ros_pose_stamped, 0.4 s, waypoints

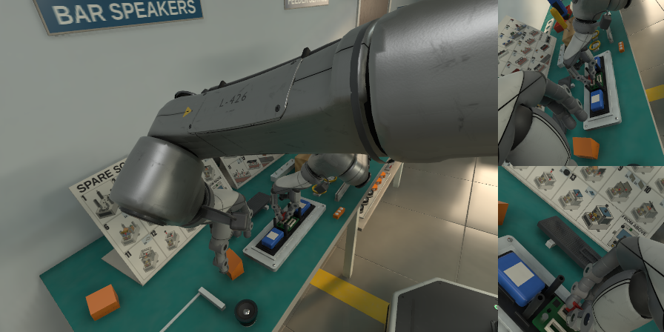R 601 195 53, 7 5 -100, 99 10 7, 0, tips 17 44 134, 26 60 135, 7 59 135, -11 47 60. L 566 486 218, 0 0 -100, -21 98 0, 66, tips 12 -10 134, 26 -92 135, 7 -92 135, -11 -44 71. Base. Camera 347 744 565, 48 -73 -49, -86 -49 -11
right_pose: {position: {x: 0.6013, y: 0.1948, z: 0.0529}, orientation: {x: 0.670, y: 0.741, z: 0.042, w: 0.008}}
right_gripper: {position: 0.0000}
right_thumb: {thumb_x: 0.0174, thumb_y: 0.0437, thumb_z: 0.1337}
right_index: {index_x: 0.0260, index_y: 0.0598, index_z: 0.1353}
right_middle: {middle_x: 0.0068, middle_y: 0.0588, middle_z: 0.1346}
right_ring: {ring_x: -0.0107, ring_y: 0.0468, ring_z: 0.0601}
left_pose: {position: {x: 0.5663, y: 0.4860, z: 0.2178}, orientation: {x: 0.103, y: -0.995, z: 0.002, w: 0.001}}
left_gripper: {position: 0.0662}
left_thumb: {thumb_x: 0.0119, thumb_y: -0.0097, thumb_z: 0.1336}
left_index: {index_x: 0.0257, index_y: -0.0920, index_z: 0.1351}
left_middle: {middle_x: 0.0067, middle_y: -0.0923, middle_z: 0.1354}
left_ring: {ring_x: -0.0106, ring_y: -0.0437, ring_z: 0.0713}
base: {forward: 0.0000, left: 0.0000, turn_left: 0.000}

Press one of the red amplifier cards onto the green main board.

right_pose: {position: {x: 0.6018, y: 0.1949, z: 0.0508}, orientation: {x: 0.670, y: 0.741, z: 0.042, w: 0.008}}
right_thumb: {thumb_x: 0.0115, thumb_y: 0.0576, thumb_z: 0.1286}
right_index: {index_x: 0.0245, index_y: 0.0525, index_z: 0.1324}
right_middle: {middle_x: 0.0063, middle_y: 0.0521, middle_z: 0.1311}
right_ring: {ring_x: -0.0106, ring_y: 0.0469, ring_z: 0.0601}
left_pose: {position: {x: 0.5664, y: 0.4860, z: 0.2177}, orientation: {x: 0.103, y: -0.995, z: 0.002, w: 0.001}}
left_gripper: {position: 0.0664}
left_thumb: {thumb_x: 0.0122, thumb_y: -0.0098, thumb_z: 0.1336}
left_index: {index_x: 0.0257, index_y: -0.0916, index_z: 0.1351}
left_middle: {middle_x: 0.0066, middle_y: -0.0925, middle_z: 0.1354}
left_ring: {ring_x: -0.0105, ring_y: -0.0437, ring_z: 0.0714}
base: {forward: 0.0000, left: -0.0001, turn_left: 0.000}
